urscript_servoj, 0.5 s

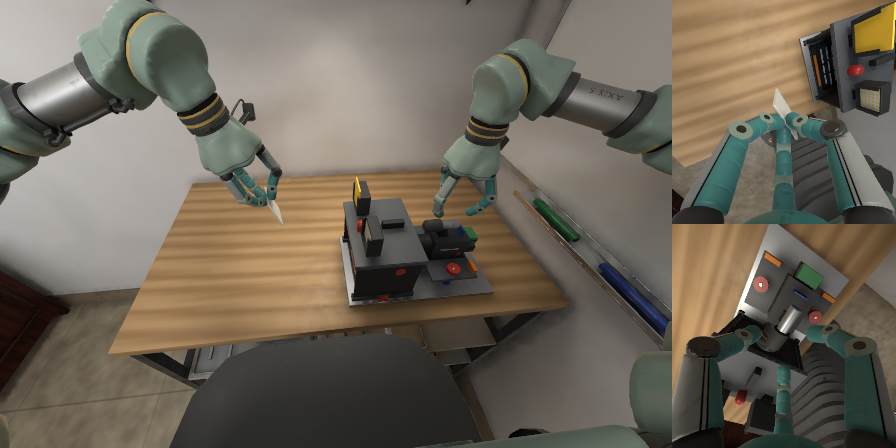R joints 106 53 -93 105 -119 120 11, 471 -293 996, 0 0 -100, -100 0 0, 59, tips 0 -38 147, 32 19 146, -33 19 146. L joints 100 35 -75 107 -112 110 -38, 471 88 1051, 8 -28 -96, 21 -94 29, 0, tips 0 10 146, 6 -4 146, -6 -4 146. Torso joints 306. Base. Head -6 46. Camera 107 -9 1342, 69 -7 -72, -10 -100 0
servoj([1.8453, 0.9300, -1.6170, 1.8291, -2.0780, 2.0894, 0.1925]) # right
rq_move(149) # right
set_thumb([0.000, -0.038, 0.147]) # right
set_index([0.032, 0.019, 0.146]) # right
set_middle([-0.033, 0.019, 0.146]) # right
servoj([1.7369, 0.6089, -1.3021, 1.8707, -1.9622, 1.9218, -0.6570]) # left
rq_move(255) # left
set_thumb([0.000, 0.010, 0.146]) # left
set_index([0.006, -0.004, 0.146]) # left
set_middle([-0.006, -0.004, 0.146]) # left
set_torso([0.306])
set_base([0.000, 0.000, 0.0000])
set_head([-0.0996, 0.7982])

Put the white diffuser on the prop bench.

rq_move(148) # right
set_thumb([0.000, -0.038, 0.146]) # right
set_index([0.033, 0.019, 0.146]) # right
servoj([1.4392, 0.9779, -1.1674, 1.9138, -1.9142, 1.5894, -0.7612]) # left
set_thumb([0.000, -0.001, 0.140]) # left
set_index([-0.006, 0.004, 0.138]) # left
set_middle([0.006, 0.004, 0.138]) # left
set_base([0.000, 0.000, 0.0005])
